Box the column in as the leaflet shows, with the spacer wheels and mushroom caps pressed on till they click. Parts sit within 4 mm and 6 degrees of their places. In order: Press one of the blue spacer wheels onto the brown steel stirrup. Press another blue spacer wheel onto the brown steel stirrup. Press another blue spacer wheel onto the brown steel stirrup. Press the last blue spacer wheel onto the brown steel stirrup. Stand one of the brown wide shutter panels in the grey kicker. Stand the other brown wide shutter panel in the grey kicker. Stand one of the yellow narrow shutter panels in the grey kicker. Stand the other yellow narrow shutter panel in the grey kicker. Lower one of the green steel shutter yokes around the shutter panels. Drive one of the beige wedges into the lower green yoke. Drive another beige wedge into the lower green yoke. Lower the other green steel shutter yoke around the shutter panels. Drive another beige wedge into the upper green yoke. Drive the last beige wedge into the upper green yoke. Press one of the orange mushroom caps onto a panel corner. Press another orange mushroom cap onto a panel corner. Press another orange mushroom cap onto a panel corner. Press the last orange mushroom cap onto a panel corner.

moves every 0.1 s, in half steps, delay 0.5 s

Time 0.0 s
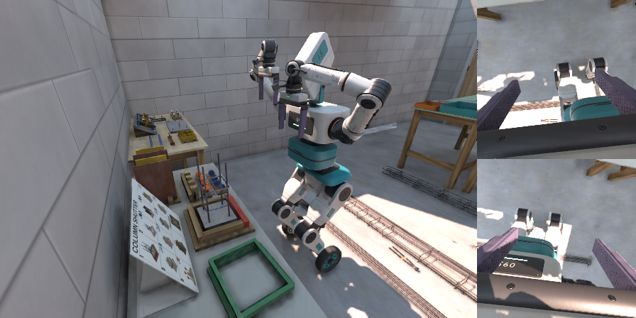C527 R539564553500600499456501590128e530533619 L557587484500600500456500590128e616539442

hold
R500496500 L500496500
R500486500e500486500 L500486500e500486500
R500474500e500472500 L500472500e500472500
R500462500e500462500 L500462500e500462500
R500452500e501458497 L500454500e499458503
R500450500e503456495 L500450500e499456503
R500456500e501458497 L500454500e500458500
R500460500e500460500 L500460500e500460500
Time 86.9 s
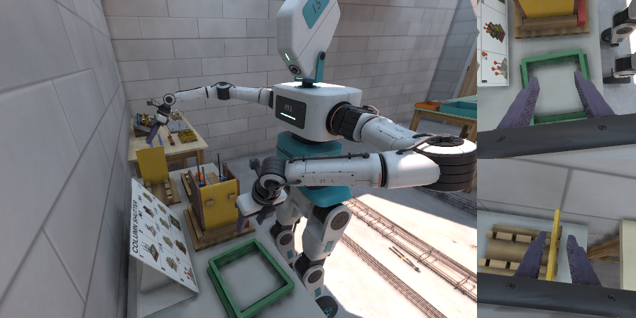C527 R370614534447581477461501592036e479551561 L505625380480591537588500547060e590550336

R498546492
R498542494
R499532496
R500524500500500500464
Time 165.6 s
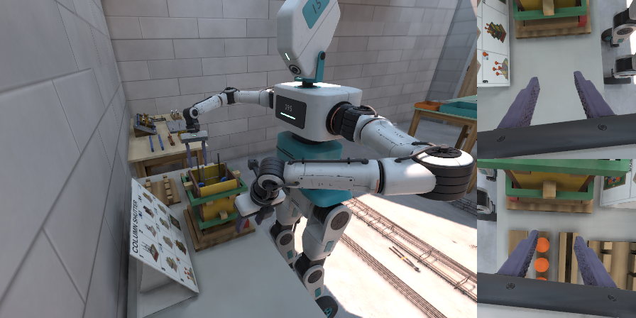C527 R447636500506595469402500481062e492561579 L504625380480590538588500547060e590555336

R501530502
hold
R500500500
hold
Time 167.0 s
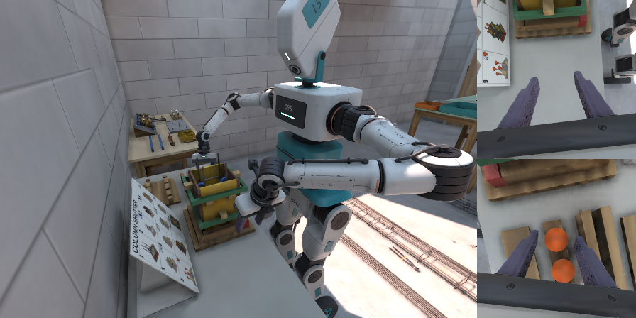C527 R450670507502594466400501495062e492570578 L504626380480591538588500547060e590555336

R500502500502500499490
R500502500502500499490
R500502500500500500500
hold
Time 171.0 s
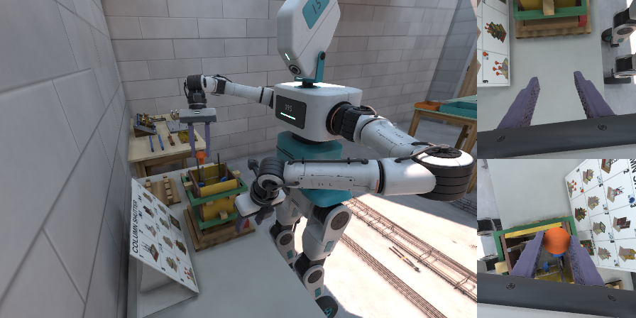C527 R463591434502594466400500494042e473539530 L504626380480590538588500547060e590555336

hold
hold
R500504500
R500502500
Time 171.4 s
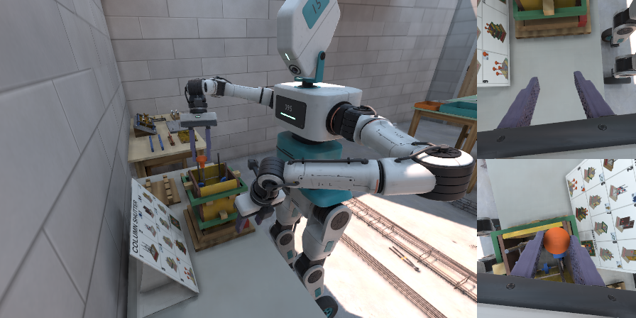C527 R463594434502594466400500494042e472541530 L504625380480590538588500547060e590555336

R500500500
R501500502
R501502502
R500506500
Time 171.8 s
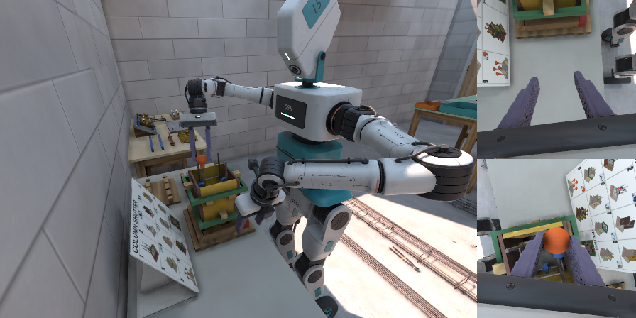C527 R463594434502594466400501494042e472541530 L504626380480590538588500547060e590555336

hold
R500502500
hold
hold
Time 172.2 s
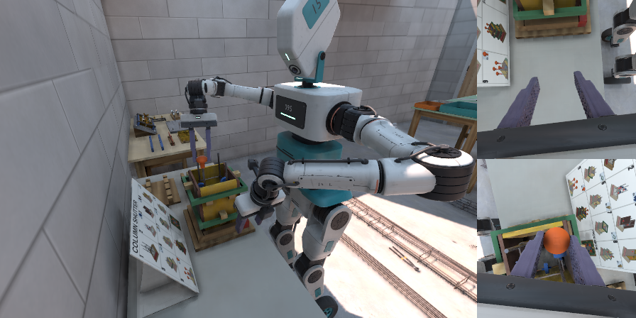C527 R463595434502594466400500495042e472541531 L504626380480590538588500547060e590555336

R500510500
R500522500
R500528500
R500526500
R500522500
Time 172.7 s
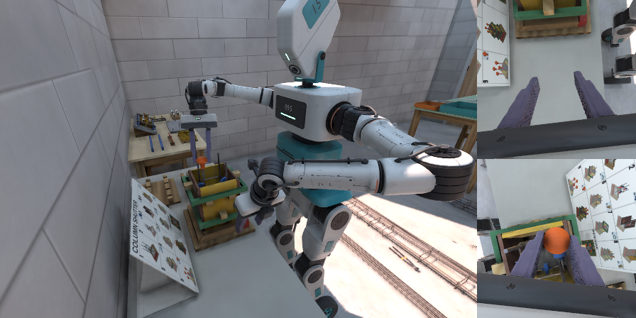C527 R463595434502594466400500494042e472541531 L504626380480590538588500547060e590555336

R500518500
R500518500
hold
hold
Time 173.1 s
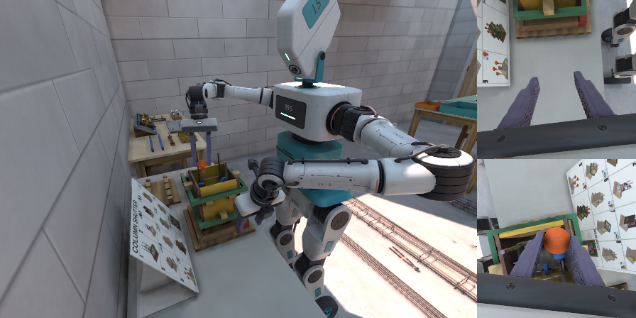C527 R463601434502594466400501494042e472544531 L504626380480590538588500547060e590555336

hold
R500514500503500501514
R501512502
R501510502
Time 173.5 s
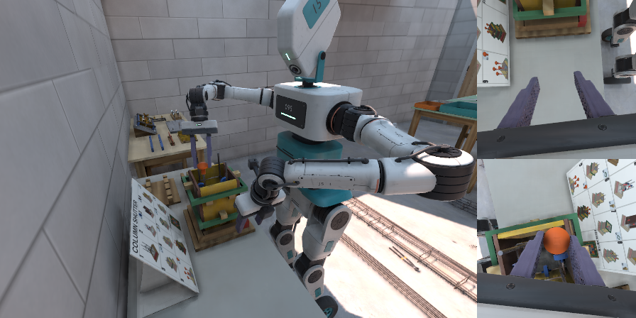C527 R463601434503594465400501495042e472545531 L504626380480591538588500547060e590555336

R501508502e501490497
Re501488497
R502496499
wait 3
R500468500
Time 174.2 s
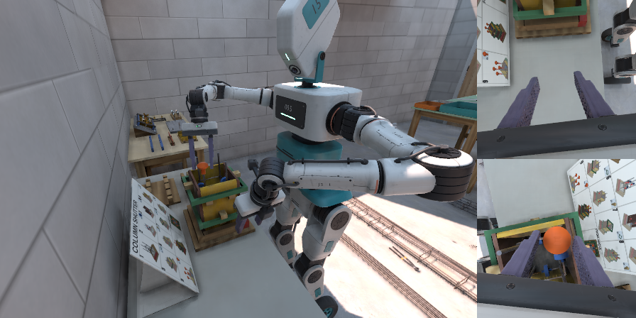C527 R463602434502594466400501495056e472544531 L504626380480591538588500547060e590555336

R496438508
R486442547
R471462592
R461476618e518502599
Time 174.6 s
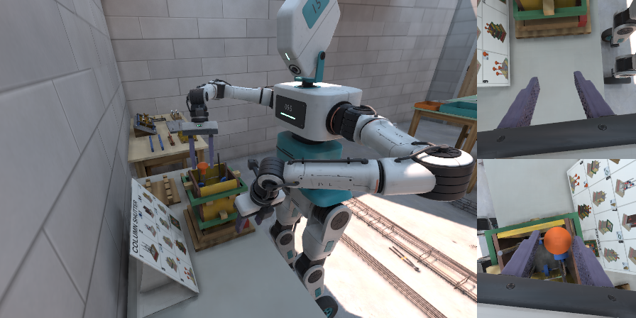C527 R463602434502594466400500495056e472544531 L504626380480590538588500547060e590555336

R454486624e525508601
R458504621e529520594
R465526617502500499506e533526588
R471550611e538530582
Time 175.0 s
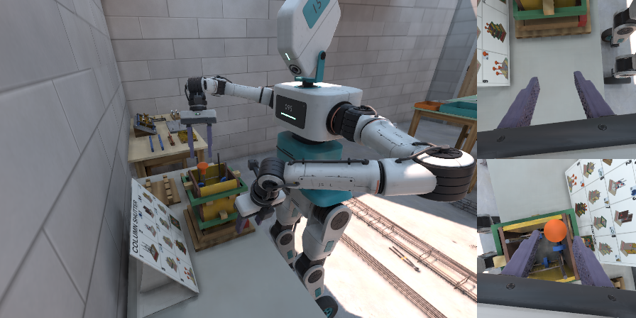C527 R460591445502594466400500495056e473541540 L504626380480590538588500547060e590555336

R477570604e539538575
R481580597e541538567
R484584594e546532563
R487588588500500500500e545528555
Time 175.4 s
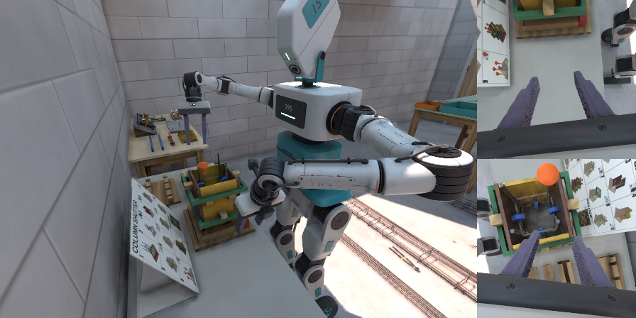C527 R451591472502594466400500495056e480544561 L504626380480590538588500547060e590555336

R489590583
R491592581
R490596579
R489606569
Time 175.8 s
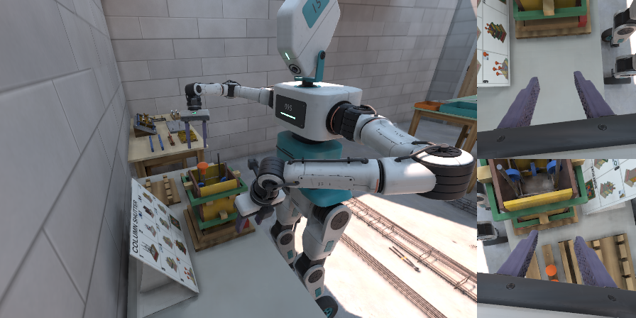C527 R447608494502594466400500495062e490552577 L504626380480590538588500547060e590555336

R490616554
R495620535
R499614517
R502594506e484518484
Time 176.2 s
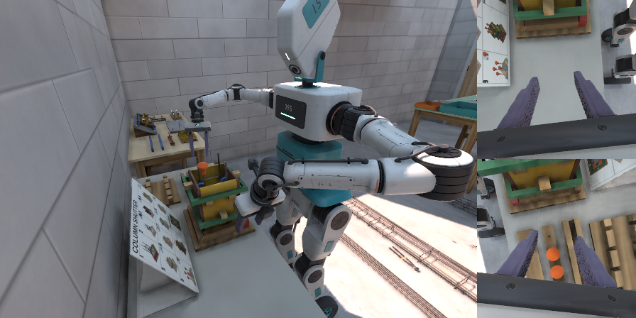C527 R446629512502594465400501494062e499558586 L504625380480590538588500547060e590555336

R501566502
R500532500
hold
R500500500
